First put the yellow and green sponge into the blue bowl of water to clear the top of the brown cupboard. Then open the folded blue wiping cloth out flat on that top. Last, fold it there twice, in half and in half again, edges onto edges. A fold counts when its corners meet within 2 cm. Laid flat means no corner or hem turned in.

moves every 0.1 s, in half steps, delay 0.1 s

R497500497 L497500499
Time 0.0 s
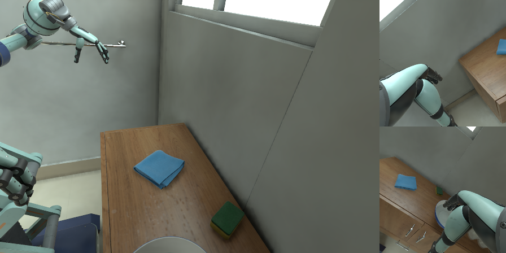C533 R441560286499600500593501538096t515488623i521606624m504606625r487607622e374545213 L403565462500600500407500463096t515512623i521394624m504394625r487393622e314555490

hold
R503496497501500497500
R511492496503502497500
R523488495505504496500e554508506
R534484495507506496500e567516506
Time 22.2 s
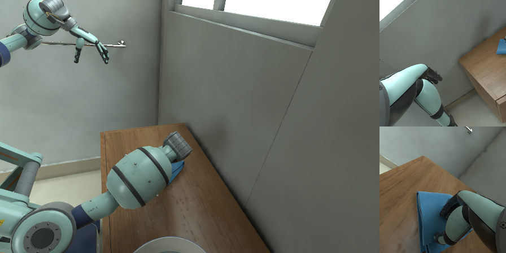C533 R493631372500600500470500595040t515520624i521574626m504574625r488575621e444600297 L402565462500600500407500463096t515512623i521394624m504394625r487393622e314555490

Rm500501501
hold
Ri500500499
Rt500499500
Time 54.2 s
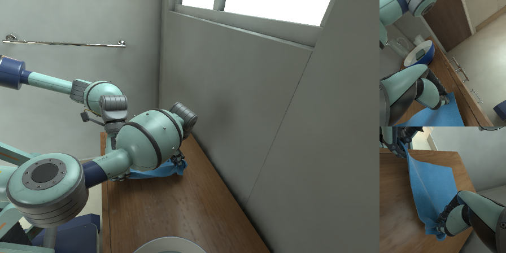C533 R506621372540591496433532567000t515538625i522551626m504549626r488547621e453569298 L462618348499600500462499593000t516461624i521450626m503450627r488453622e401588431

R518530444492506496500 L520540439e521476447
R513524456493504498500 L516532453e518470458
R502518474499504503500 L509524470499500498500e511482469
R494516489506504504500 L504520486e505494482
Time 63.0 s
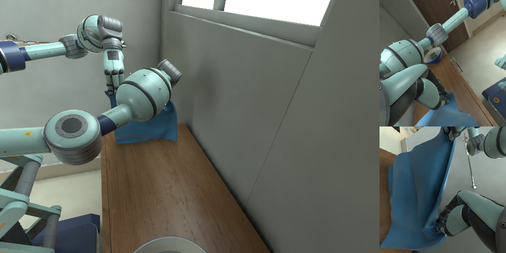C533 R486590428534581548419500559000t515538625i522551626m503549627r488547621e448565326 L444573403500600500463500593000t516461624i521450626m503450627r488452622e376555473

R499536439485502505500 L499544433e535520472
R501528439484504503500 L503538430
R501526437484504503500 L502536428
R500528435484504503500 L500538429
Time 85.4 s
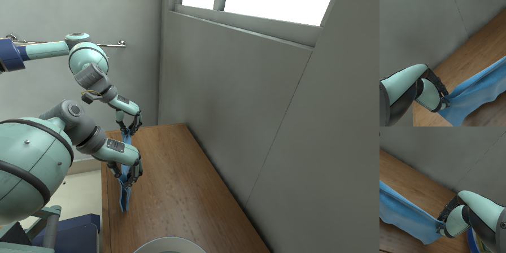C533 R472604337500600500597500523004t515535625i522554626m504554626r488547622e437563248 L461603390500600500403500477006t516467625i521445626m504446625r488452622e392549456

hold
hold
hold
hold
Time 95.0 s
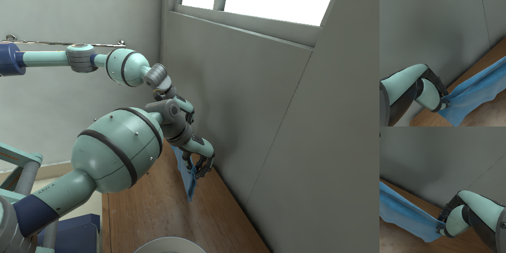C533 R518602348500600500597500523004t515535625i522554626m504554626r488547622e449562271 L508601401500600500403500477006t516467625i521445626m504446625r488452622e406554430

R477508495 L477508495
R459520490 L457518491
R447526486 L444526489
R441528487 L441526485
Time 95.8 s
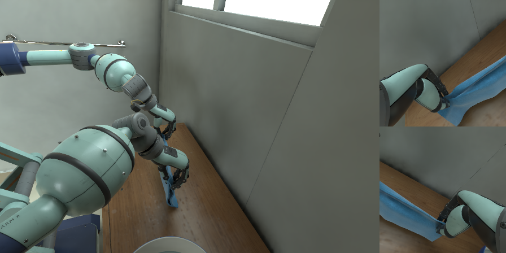C533 R501611344500600500597500523004t515535625i522554626m504554626r488547622e444567261 L491610397500600500403500477006t516467625i521445626m504446625r488452622e400556444

R446538488 L443538487
R448542487 L444542489
R450540487 L447542486
R450542487 L450540487
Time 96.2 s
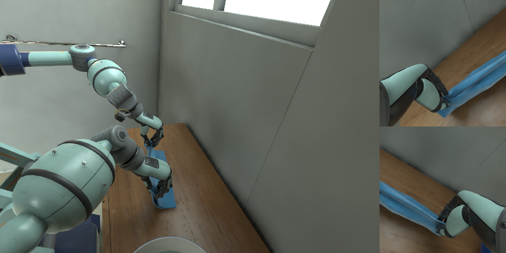C533 R490620342500600500597500523004t515535625i522554626m504554626r488547622e441569255 L479619394501600500403501477006t516467625i521445626m504446625r488452622e397559449

R452538488 L452538488
R459532490 L457532491m500501500
R466528492 L463526491e497518503
R470522493 L468520491e497512503
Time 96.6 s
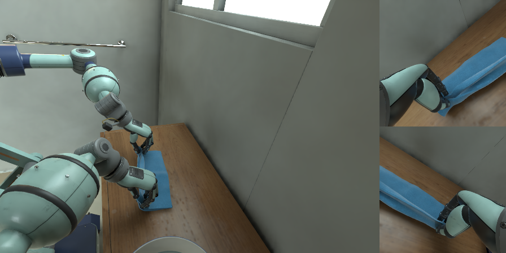C533 R481628340500600500597500523004t515535625i522554626m504554626r488547622e438573251 L470627392500600500403500477006t516467625i521445626m504445626r488452622e395564452

R482512495 L482510495
L491506499
R497498499
hold
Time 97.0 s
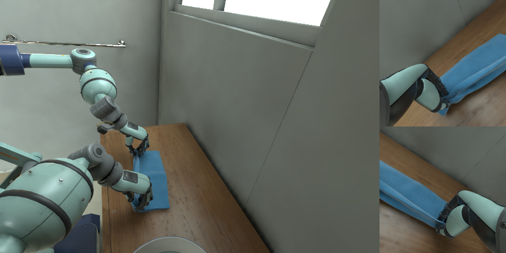C533 R478630339500600500597500523004t515535625i522554626m504554626r488547622e437574250 L468629391500600500403500477006t516467625i521445626m504446626r488452622e395564453

hold
hold
R509478501501500497500 L509480501499500498500
R520456504500500494500 L520456504501500496500
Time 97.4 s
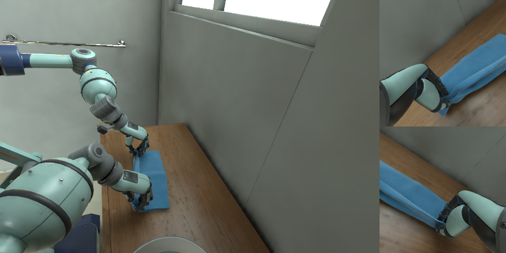C533 R478630339500600500597500523004t515535625i522554626m504554626r488547622e437573250 L468628391500600500403500477006t516467625i521445626m504446626r488452622e395564453

R532436507501500491500 L534434508503500491500
R541424510503500489500e514494517 L541422510503500489500e508468487
R550420511504500486500e521476527 L552420513502500487500e510468486
R559428513504500486500 L561428514503500484500e512480479
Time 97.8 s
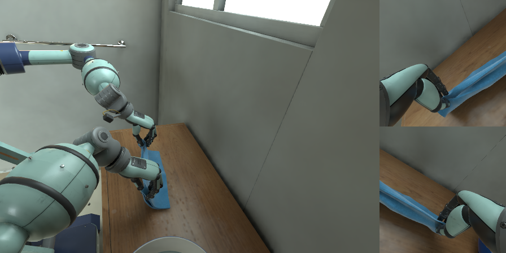C533 R487616341507600502597493523004t515535625i522554626m504554626r488547622e439571251 L476614393507600501403507477006t516467625i521445626m504445626r488452622e395558452

R571440517503500484500 L573444517505500482500e515492474
R578454519505500482500 L580456519506500479500e521498466
R580468519504500480500 L582470520506500479500
R579476517504500480500 L580478519505500482500
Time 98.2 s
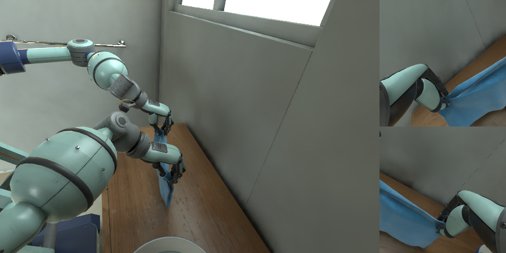C533 R503605345519598504596481523004t515535625i522554626m504554626r488547622e442566256 L493603397520598505405520477006t516467625i521445626m504445626r488452622e397554448

R576486515505500482500 L577490517505500482500
R568498514505500484500 L568500516503500484500
R545510511504500486500 L543514509502502487500
R518518505501500491500 L516524503501502491500
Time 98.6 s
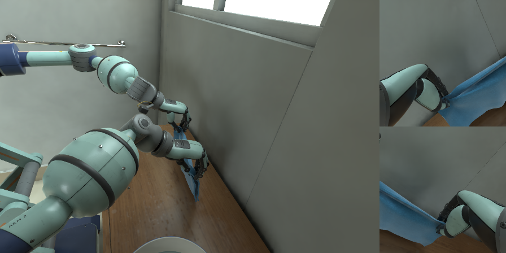C533 R519603349530595507593469522004t515535625i522554626m504554626r488547622e445568262 L509602401530595507408531478006t516467625i521445626m504445626r488452622e401556442

R489524497500500494500e504514511 L489532499e508526491
R468526491e497514499 L473534494e504522499
R458526488e496514495 L462532491e496524506
R454524488 L454530488e495522510
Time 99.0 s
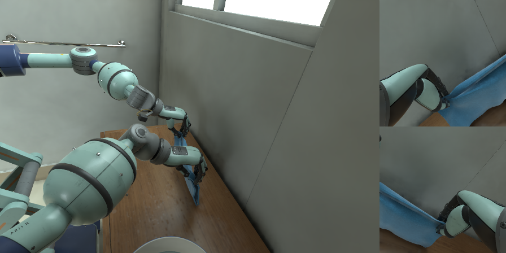C533 R517608348533594508591466522004t515535625i522554626m504554626r488547622e444570261 L508609401533594507408534479006t516467625i521445626m504445626r488452622e401560442

R450520487499500504500 L448522487501500502500
R446514488499500509500 L446514488499500504500
R443514487499500509500 L443512487498498507500
R443514487499500509500 L441510487499498509500
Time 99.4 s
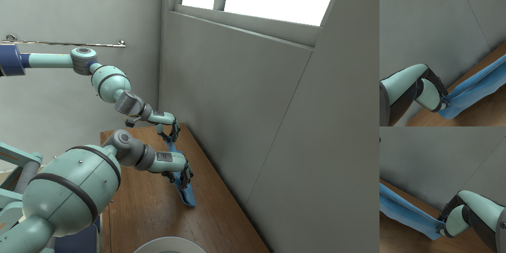C533 R506612346530595507592469522004t515535625i522554626m504554626r488547622e442571256 L497613398531595507408532478006t516467625i521445626m504445626r488452622e399562447

R448520487497500511500 L443514487497500511500e496502508
R450526489496500514500 L445520486496500514500
R450532489495500516500 L448526487497500518500
R452534488495500518500 L448530487496500520500
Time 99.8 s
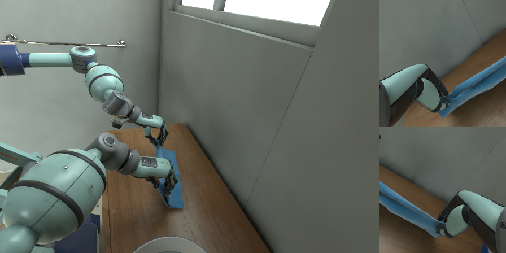C533 R495618343522597505595477523004t515535625i522553626m504554625r488547622e440572253 L486617396523597505406524477006t516467625i521445626m504445626r488452622e396561451

R452536488495500518500 L448532487496500520500
R455536489497500518500 L448530487495500518500
R457532491497500516500e505504509 L455526489497500516500
R462526491496500514500i499498500 L461524489497500516500
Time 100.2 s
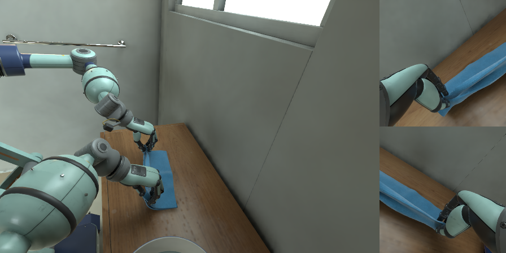C533 R485625341509600503597490523004t515534625i522553626m504554625r488547622e438574251 L475624393510599502403510477006t516467625i521446626m504445626r488452622e395564452

R468520491496500514500 L466522492496500514500e501510497
R473518494497500511500 L470518493497500511500
R482510495498500507500t500504499i500497499 L482510495499500509500
hold
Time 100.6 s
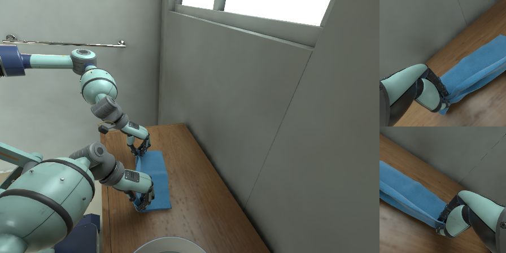C533 R479630339501600500597499523004t515534625i521553626m504553625r488547622e438574251 L468629391501600500403501477006t516467625i521446626m504446626r488452622e395565453

hold
hold
hold
hold
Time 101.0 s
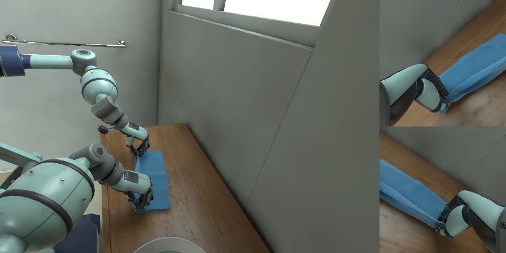C533 R479630339500600500597500523004t515534625i521553626m504553625r488547622e438574250 L468629391500600500403499477006t516467625i521446626m504446626r488452622e395565453

hold
R497498499501500497500 L493496498501500491500
R496498499503500495500 L491496499505500482500
R493498498501500491500 L489496497508500472500
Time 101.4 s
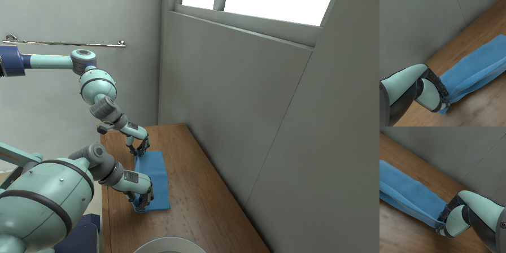C533 R479630339501600500597499523004t515534625i521553626m504553625r488547622e438574250 L468628391504600501403504477006t516467625i521446626m504446626r488452622e394565453

R493496498503500489500 L488494495509500468500
R493496498502500487500 L486494496507500464500e495520504
R493498498504500486500 L486494496509502463500e495522504
R491498497503500484500 L488494495509502463500e496526501
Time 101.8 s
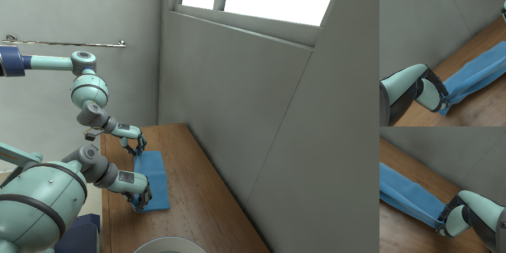C533 R478630339509600502597490523004t515534625i521553626m504554625r488547622e436574249 L467627391527596506407528478005t516466625i521446626m504446626r488452622e393568455

R489498497503500484500 L488496495509500463500e499532496
R489496497503500482500 L486496496509500462500e500528494
R489498497503500482500 L486498494507500462500
R489500497503500484500 L486498494507500462500
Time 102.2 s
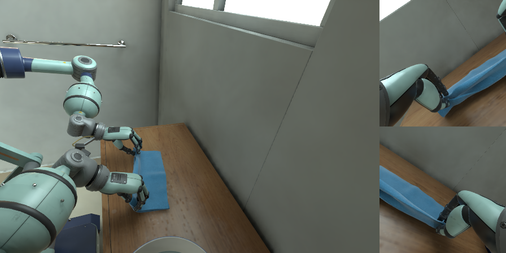C533 R477629339521598505595478523004t515534625i521553626m504554625r488547622e435576247 L466626391552584512418554481005t516466625i521446626m504446626r488452622e392573455

R489500497504500486500 L484500495509500463500
R491498497503500489500 L484500495509500463500
R491500497503500491500 L484502495508500466500e503528484
R493500498502500493500 L486502496506500473500
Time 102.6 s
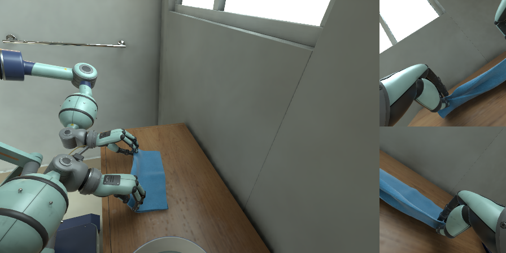C533 R475629338530595507592469522004t515535625i521553626m504554625r488547622e434578246 L464626390572567517435574484005t515466625i521446626m504446626r488452622e392580453

R496500499501500496500 L491498497505500482500
L495500497503500491500
Li500501500
R497498499
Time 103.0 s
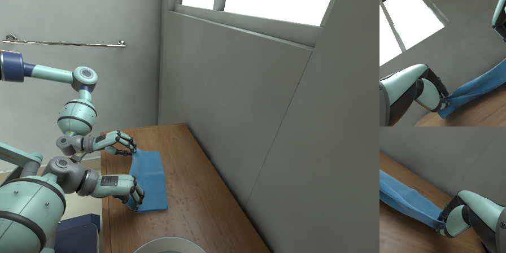C533 R475629338533594508592466522004t515535625i521553626m504554625r488547622e433579246 L463626390580558519444582487004t515466625i521446626m504446626r488452622e393583451

hold
hold
hold
hold
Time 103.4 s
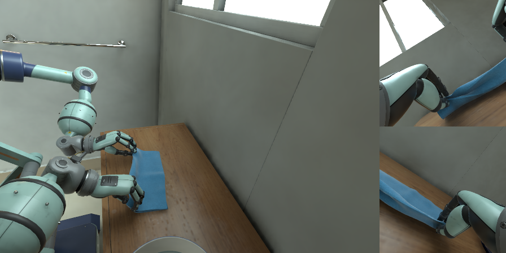C533 R475629338533594508592466522004t515535625i521553626m504554625r488547622e433579246 L463626390579558519444582487004t516465625i521446626m504446626r488452622e393584451

hold
hold
hold
hold
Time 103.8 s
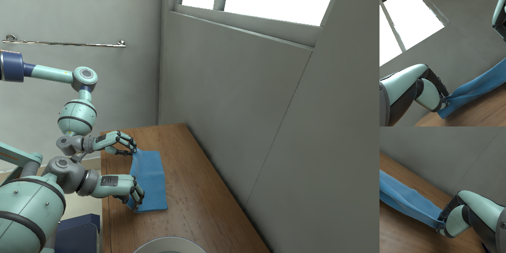C533 R475629338533594508592466522004t515535625i521553626m504554625r488547622e433579246 L463626390579558519444582487004t516465625i521446626m504446626r488452622e393584451

hold
hold
hold
hold
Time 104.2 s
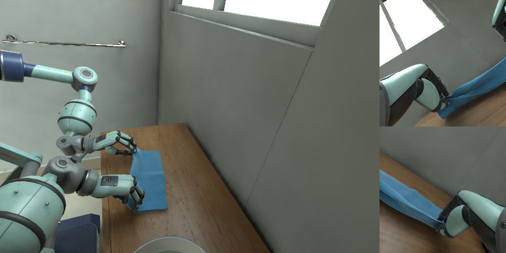C533 R475629338533594508592466522004t515535625i521553626m504554625r488547622e433579246 L463626390579558519444582487004t516465625i521446626m504446626r488452622e393584451

L502488499500500494500
L504480499503500489500
L508474498504500486500
L508474498504500486500e499506498
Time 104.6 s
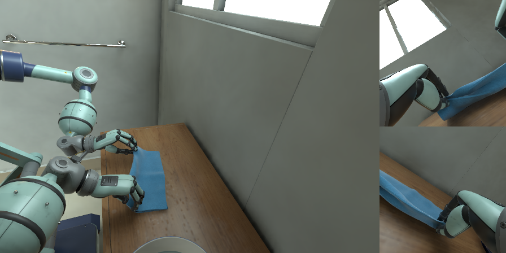C533 R475629338533594508592466522004t515535625i521553626m504554625r488547622e433579246 L464623390582554519448584488004t516465625i522446626m504446626r488452622e393583450

L510472497504500486500e494514502
L508474499504500486500e494514502
L508476499502500487500e499506498
L506480498503500489500i499502499e503498497
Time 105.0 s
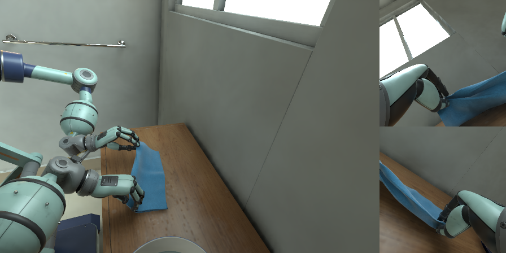C533 R475629338533594508592466522004t515535625i521553626m504554625r488547622e433579246 L466618390587545521457590490004t516465625i522446626m504446626r488452622e393585450

L501486497502500493500
hold
hold
hold
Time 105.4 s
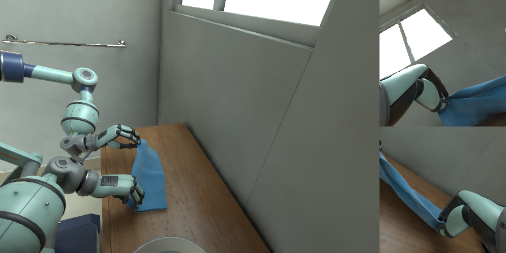C533 R475629338533594508592466522004t515535625i521553626m504554625r488547622e433579246 L467615390589541521460591491004t515465625i521446625m504446626r488452622e393584450

hold
hold
R504476501 L507488502499500498500
R514450504 L516478503
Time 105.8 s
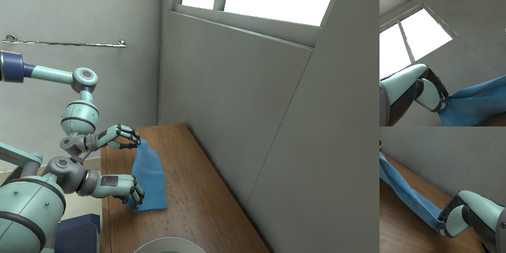C533 R475629338533594508592466522004t515535625i521553626m504554625r488547622e433579246 L467615390589541521460591491004t515465625i521446625m504446626r488452622e393584450

R523426505 L525468507501500496500
R530418507e519464515 L530464507
R540416508 L536462507501500496500e507472502
R550424511 L542464512
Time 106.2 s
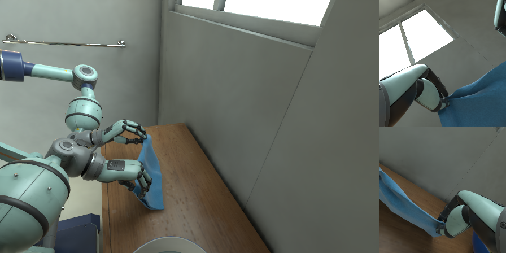C533 R481614340533594508592466522004t515535625i521553626m504554625r488547622e435573246 L473609391590539521462592491004t515465625i521446625m504446626r488452622e394581451

R564444515 L549468514501500497500
R575462518 L556472518
R580476519 L561480518e510484491
R575486518 L561490518
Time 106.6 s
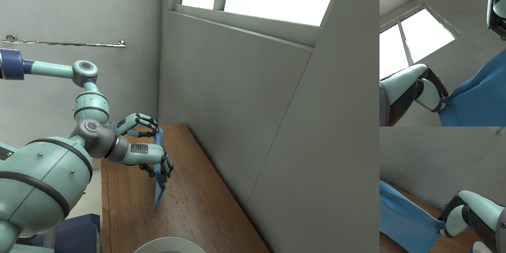C533 R496604343533594507592466522004t515535625i521553626m504554625r488547622e438568250 L485603395590537522464593491004t515465625i521446625m504446626r488452622e395577450

R566496515 L559498515
R554504512 L550510511
R523516505 L520524504e507518481
R491524497 L489538497e502524487
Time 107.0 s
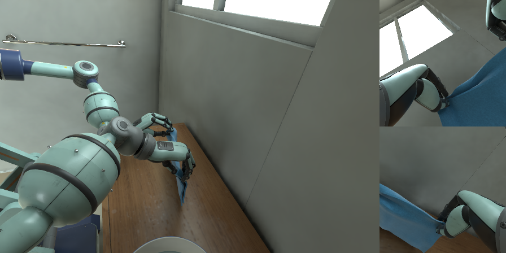C533 R510604346533594507592467522004t515535625i521553626m504554625r488547622e442569257 L497604398590538522464593491004t515465625i521446625m504446626r488452622e397576447

R470528493 L470538491
R463526491 L463532489
R461524489e497510497 L460524492
R459522490e497508497 L457522491
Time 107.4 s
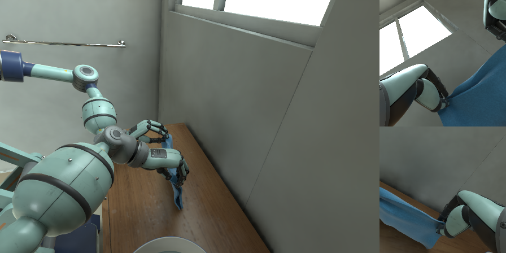C533 R504610345533594508591466522004t515535625i521553626m504554625r488547622e441571255 L491611397590538521464593491004t515465625i521446625m504446626r488452622e396580447

R457522491e497510499 L456516489501500502500
R455524489501500502500 L455516489499500504500
R452522488499500504500 L452514488500500506500
R450524489 L450514489500500506500e494510506
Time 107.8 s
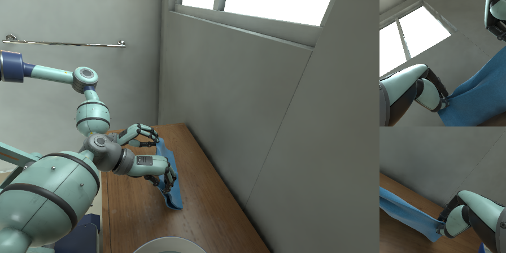C533 R495615343532594508592467522004t515535625i521553626m504554625r488547622e439572251 L482616395589540521462592491004t515465625i521446625m504446626r488452622e394583448

R452524488499500503500 L452514488498500507500e495508504
R452528488499500504500 L454516488498500507500e495508504
R457526491499500504500 L456516489499500509500
R462528491499500504500 L462518491497500509500
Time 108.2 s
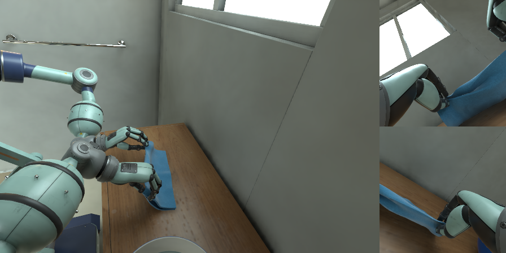C533 R485620341530595507593469522004t515535625i521553626m504554625r488547622e436574248 L473619392587544521457590490003t515465625i521446625m504446626r488452622e393584450

R463528491497500505500 L463516491497500511500
R463530491497500505500 L465516490497500511500
R468528491499500504500 L468514491499500509500
R470524493499500504500 L470514493499500509500e498504501
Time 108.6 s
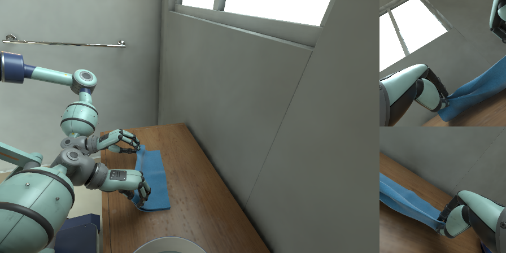C533 R478627339527596506594473522004t515534625i521553626m504554625r488547622e434577247 L465624391583552520450586488003t515465625i521447625m504446626r488452622e391587451

R482514495 L480508496
L493500498
hold
hold
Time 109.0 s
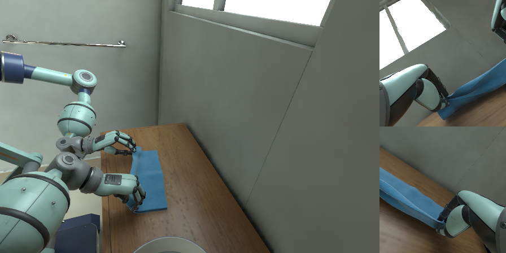C533 R475629338525597506594474522004t515534625i521553626m504554625r488547622e434578246 L462625390582554519447584488003t515465625i521447625m504446626r488452622e391587452

hold
hold
hold
R493498498t499500500i500501500m500502501r499504501 L495498497499500504500t499501501i501497501m500497501r499496501
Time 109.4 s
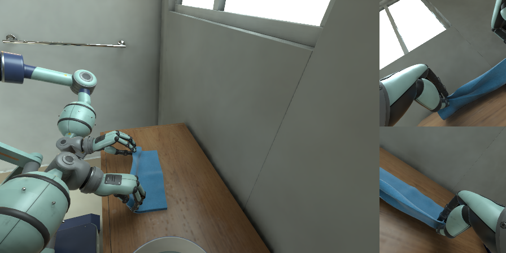C533 R475629338525597506594474522004t515534625i521553626m504554625r488547622e434578246 L462625390582554519447584488003t515465625i521447625m504446626r488452622e391587451

R489498497t499486501i500517502m500517502r498520503 L491496497498500507500t499515502i501482503m500484502r499483503
R486498496t500471500i500530501m500534501r498537502 L489494497499500509500t499530501i500471502m500466501r499466502
R486500496t500468499i499532500m501536499r500540499 L489496497499500509500t500533499i499470500m500465499r499460499
R487500498i499524498r501524498 L489496497497500509500i499477498r501472497
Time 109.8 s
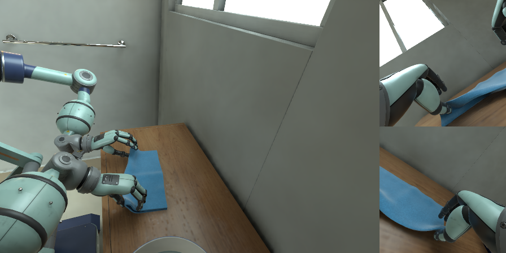C533 R473629338525597506594474522046t515516626i521575628m503578628r485574625e433578246 L461625390579559519443581487046t514485627i521425628m504422628r486427625e391587452

R487500498i500514498r502511498 L491498497497500509500i500486497m500490498
R486498496m500503499r501506498 L491496497499500509500r501495499
R488498495 L489496497499500509500i500497499
R488498495 L489496497499500509500i500499500m500499500
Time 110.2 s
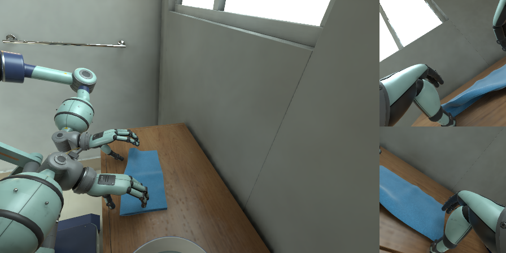C533 R471629337525597506594474522079t515500624i521594626m504594625r487593622e433579245 L459625389574565517437576485079t515501625i521406625m504406625r487406622e390586453

R486500496 L491496497499500509500
R486500496 L491496497499500509500
R487496498e509494508 L489494497497500509500
R487478498499492504500 L487484498498502513500
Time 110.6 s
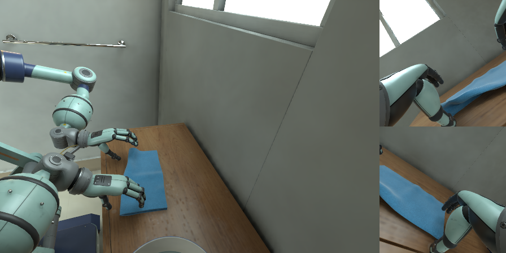C533 R469629337525597506594474522080t515500624i521594626m504594625r487595621e432579245 L457625389570570516432572484080t515501625i521406625m504406625r487406622e390585454

R489456497496484508500 L487474498497506518500e497464518
R495440497495476512500 L484460497495508525500
R503434497496470514500 L482452495495510531500
R510444497495466512500 L484452497496514533500
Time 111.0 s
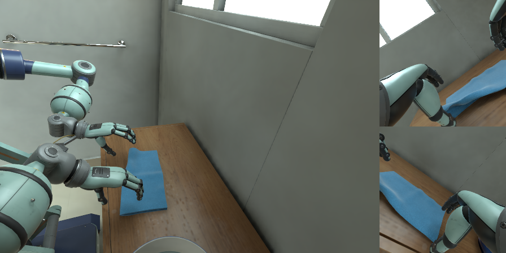C533 R467620336518598506592481535080t515500624i521594626m504594625r487595621e431573241 L454619388559580511422560485080t515501625i521406625m504406625r487406622e389579457

R513464500494464508500 L489458499497520530500
R520476502494462506500 L494468502500526525500e471444541
R521478501494462506500 L497478505502532518500e466452538
R524478503494464508500 L502484506503534516500e465458536
